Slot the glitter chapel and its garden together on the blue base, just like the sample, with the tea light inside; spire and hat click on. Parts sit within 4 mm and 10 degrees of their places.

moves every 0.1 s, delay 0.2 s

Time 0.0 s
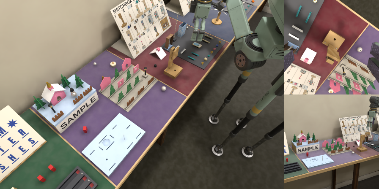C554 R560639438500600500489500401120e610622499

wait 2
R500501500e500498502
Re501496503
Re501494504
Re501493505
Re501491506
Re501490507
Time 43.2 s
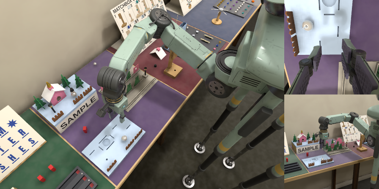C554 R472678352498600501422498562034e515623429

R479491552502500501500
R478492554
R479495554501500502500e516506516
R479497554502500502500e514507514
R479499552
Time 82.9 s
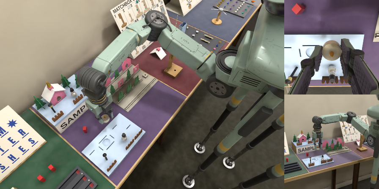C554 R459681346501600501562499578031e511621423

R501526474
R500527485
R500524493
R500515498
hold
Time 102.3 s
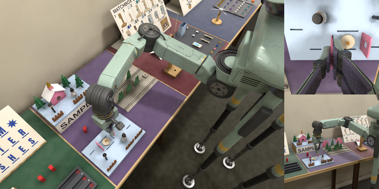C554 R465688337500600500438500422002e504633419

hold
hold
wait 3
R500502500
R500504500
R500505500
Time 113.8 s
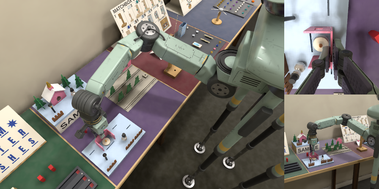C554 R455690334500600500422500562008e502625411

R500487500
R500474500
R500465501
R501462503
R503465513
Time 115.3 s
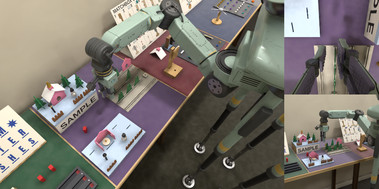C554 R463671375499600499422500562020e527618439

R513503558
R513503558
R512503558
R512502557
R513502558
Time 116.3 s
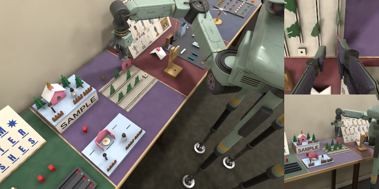C554 R476674435500600499422500562020e562626460

hold
R500500501
hold
hold
hold
R499507499
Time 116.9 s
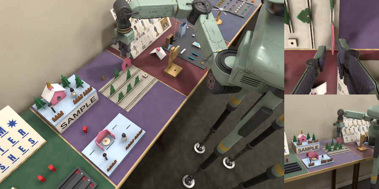C554 R478677442500600500422500562020e565629461

R498516499
R499522500
R500523500e500515503
R500521500
R500519500
R500512500
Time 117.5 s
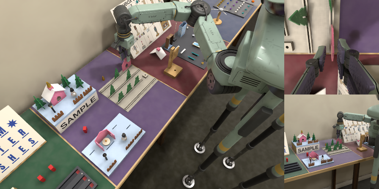C554 R477685442500600500422500562020e565633462

R500504500
hold
R500500500500500500480
hold
hold
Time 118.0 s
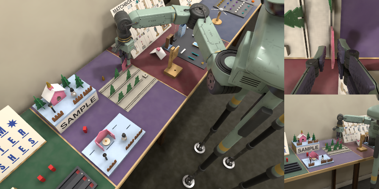C554 R477690442500600500422500562020e565636462

hold
hold
hold
hold
hold
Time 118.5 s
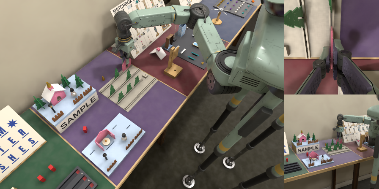C554 R477690442500600500422500562002e565636462

hold
hold
R500487500
R500474500
R500464500
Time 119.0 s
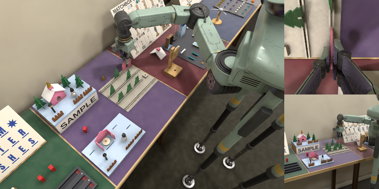C554 R477690442500600500422500562002e565636462

R500461500
R500461500
R500461498
R499463492
R497467483
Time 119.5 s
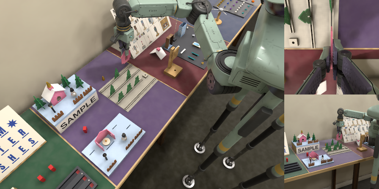C554 R477673442500600500422500562002e565627460

R496479466
R494491452
R493499443
R493501442
R494502443
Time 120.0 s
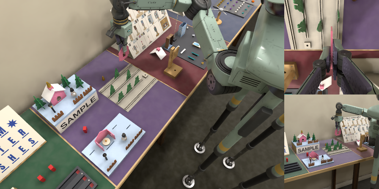C554 R476659429500600500422500562002e559619456

R494503443
R493504443
R493504441
R493503441
R494503442e461507480
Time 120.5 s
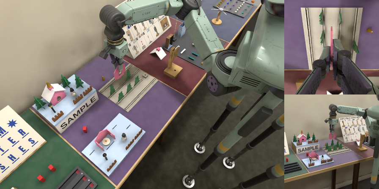C554 R473660399500600500422500562002e546614449

R494504443e460511478
R493505442
R493505442
R494505442
R494505443e466505464
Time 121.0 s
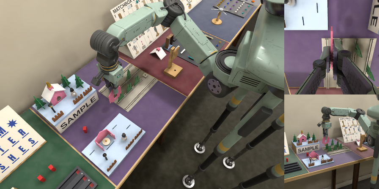C554 R469662368500600500422500562002e526615436

R493506442e464514462
R494508446e469512462
R494511449
R496518464
R497525478
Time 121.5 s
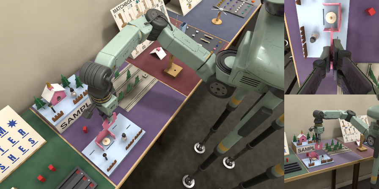C554 R466665337501600500422500562002e508617416

R499531490
R499531497
R500529499
R500526500
R500516500
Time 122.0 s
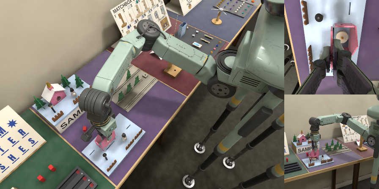C554 R465678326500600500422500562002e502623408

R500506501
hold
hold
hold
R499500501
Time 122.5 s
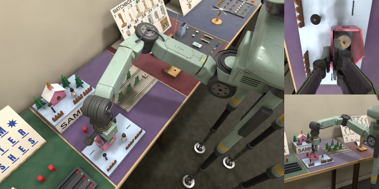C554 R465686326500600500422500562002e501626409

R498501501
R498502502
R498502502
R499503501
R499504500
R500505500
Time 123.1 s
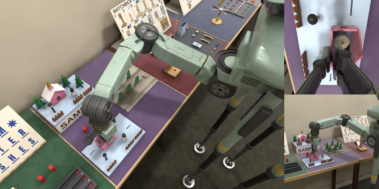C554 R464686327500600500422500562002e501626409

R500505500
R500505500
R500505500
R500504500
R500504500
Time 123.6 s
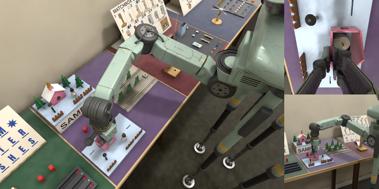C554 R464689327500600500422500562002e501627409

hold
hold
R500501500500500500514
R500501500500500500508
hold
hold
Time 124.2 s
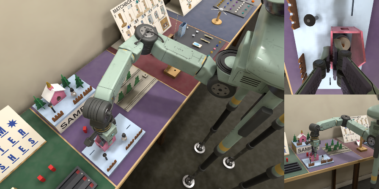C554 R464690327500600500422500562002e501628409

R500498500
R500489500
R500478500
R500469500
R500465502
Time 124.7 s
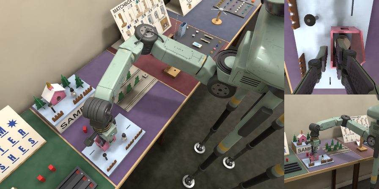C554 R464689327500600500422500562014e501627409

R501466508
R503469516500500500506
R505480531
R506491544
R507499552
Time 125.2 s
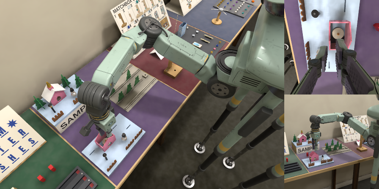C554 R464672330499600500422500562014e505619411

R508503552
R508505552
R508508552
R508511553
R507513553e530515532
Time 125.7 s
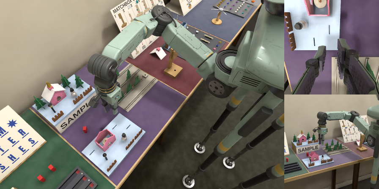C554 R468670356499600499422500562020e518620431

R507513549
R507514547
R505515535
R503516520
R501511508
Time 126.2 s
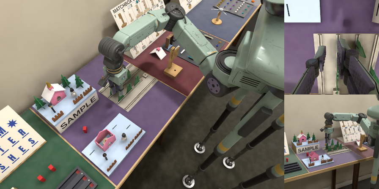C554 R472677383499600499422500562020e534627448

hold
hold
hold
R499508501
R498516503
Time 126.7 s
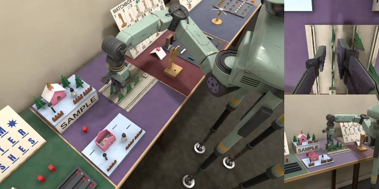C554 R473681388500600500422500562020e537630451

R498521502
R499522501
R500522500
R500518500
R500511500
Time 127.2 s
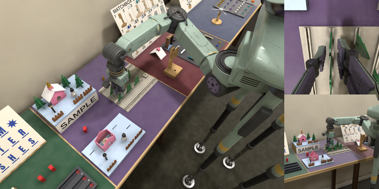C554 R472690389500600500422500562020e537634451

hold
hold
R500500500500500500480
hold
hold
hold
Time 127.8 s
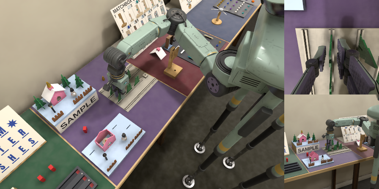C554 R472694389500600500422500562019e537636452

hold
hold
hold
hold
hold
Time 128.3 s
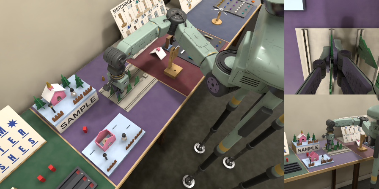C554 R472694389500600500422500562002e537636452

hold
R500488499
R499476497
R495469486
R490472474
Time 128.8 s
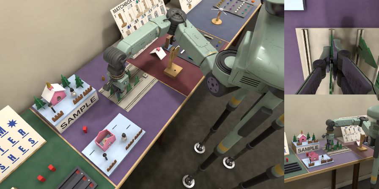C554 R472693389500600500422500562002e537635452

R484477461
R481480453
R480482449
R480483450
R480483451
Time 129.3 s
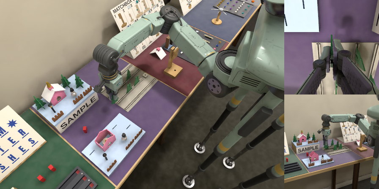C554 R466679373500600500422500562002e525627441

R480482450
R480483449
R480483449
R480483449
R480484451
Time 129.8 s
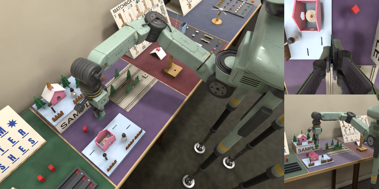C554 R456670347501600500422500562002e508621419

R482491455
R485501462
R490515476
R494526489
R498532497
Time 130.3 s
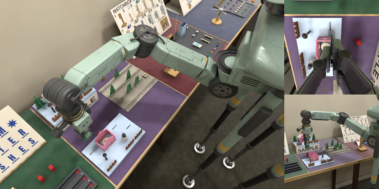C554 R446664322501600500422500562002e499619394

R499532500
R500531500
R500531500
R500530500
R500525501
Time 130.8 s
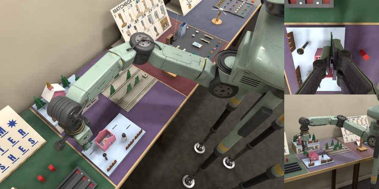C554 R445679319500600500422500562002e496626393

R501516501
R500505500
hold
hold
hold
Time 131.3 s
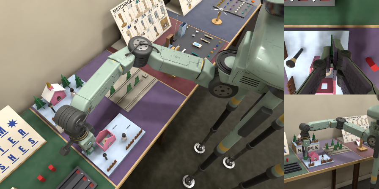C554 R445690319500600500422500562002e495631394

R500501500
R500503500
R500505500
R500505500
R500505500
R500504500
R500504500
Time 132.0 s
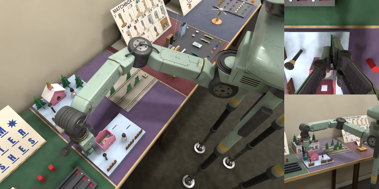C554 R445691319500600500422500562002e495632394

R500505500
R500507500
R500505500
hold
R500501500
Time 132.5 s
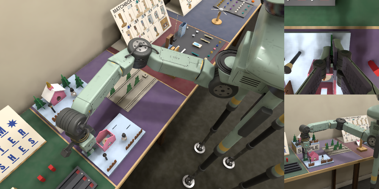C554 R445694319500600500422500562002e495633395

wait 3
R500501500500500500514
R500500500500500500508
R500500500
hold
R500498500
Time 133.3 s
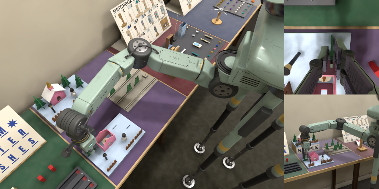C554 R445694319500600500422500562014e495633395

R500487500
R500475500
R500466500
R500464501
R501462507e504486502
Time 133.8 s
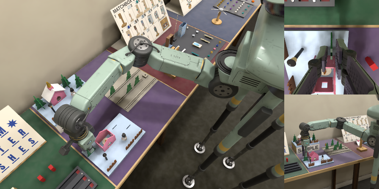C554 R445687319500600500422500562014e495631394

R504465516500500500506
R507476533
R510484546
R511490555
R512494556
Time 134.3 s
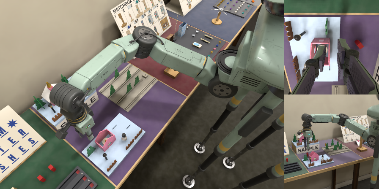C554 R447671329499600500422499562020e499623399

R512497557
R513499557
R513502556
R512505556
R512508557
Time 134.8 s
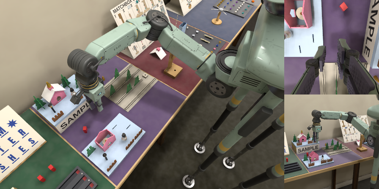C554 R453668358499600499422499562020e511621424

R512510557
R512511556
R511511551
R508514538
R506515524501500499500
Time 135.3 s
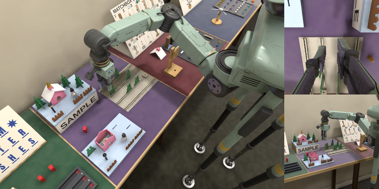C554 R460673388499600499422500562020e528625443

R503511511
hold
hold
hold
R498509502
R497519503
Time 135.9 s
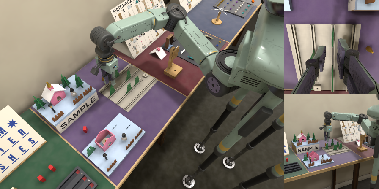C554 R462678397500600500422500562020e535629449

R498524502
R499522500
R500513500
hold
R500500500
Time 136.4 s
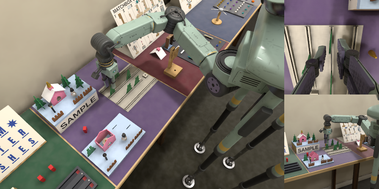C554 R461686398500600500422500562020e534633450

R500500500500500500480
R500500500
hold
hold
hold
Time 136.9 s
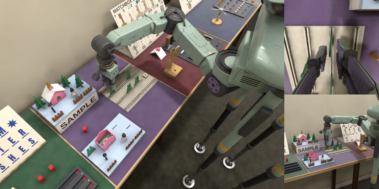C554 R461688398500600500422500562014e534633450

hold
hold
hold
hold
hold
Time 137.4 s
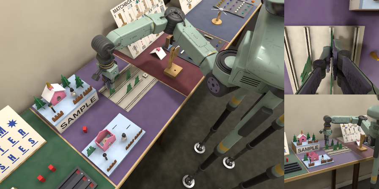C554 R461687398500600500422500562002e534633450

R500488499
R499476497500499500500
R497471487500493500500
R495472476500485500500
R493476464500478500500
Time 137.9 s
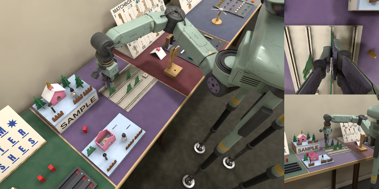C554 R461683397500600500421500562002e534631449

R491478455500473500500
R490479450500471500500
R490480450500471500500
R489481450500471500500
R489482448500470500500
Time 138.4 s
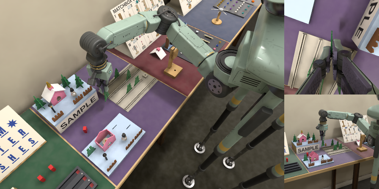C554 R457670378500600500403500526002e522625438

R489483448500470500500
R490484449500471501500
R489485448499470501500
R489487448499471501500
R489488448500471500500
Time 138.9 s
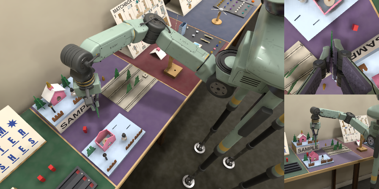C554 R451660351501600501404501472002e507622417

R490490450500471500500
R492497458500475501500
R494507469499480501500
R496518482499489501500
R497526491
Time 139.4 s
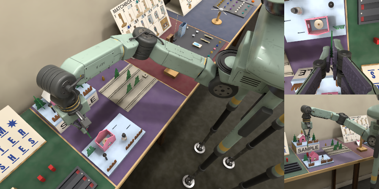C554 R446655325501600501430501428002e498621393

R499528496
R500524499
R500514500500500500500
hold
hold
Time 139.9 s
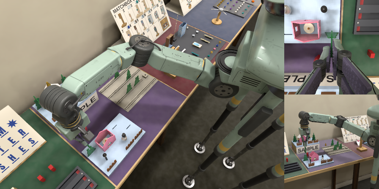C554 R445667319500600500438500422002e496627391

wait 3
R500502500
R500503500
R500505500
R500505500
R500506500
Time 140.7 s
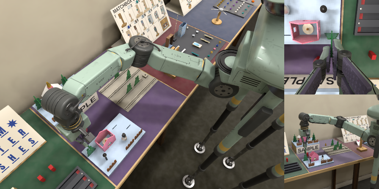C554 R445668319500600500438500422002e495628391

R500505500
R500505500
R500506500
R500506500
R500506500
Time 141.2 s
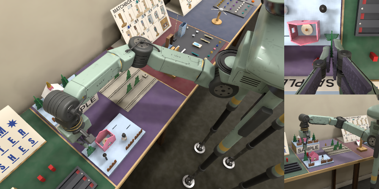C554 R445671319500600500438500422002e495629392

R500506500
R500506500
R500506500
R500505500
R500505500
